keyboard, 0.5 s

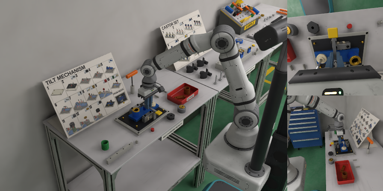R 24 1002 1356, -1 100 0, -68 -1 -73, 9. Camera 1081, 0 57 82, 100 0 0

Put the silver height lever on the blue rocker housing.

> f6 x9
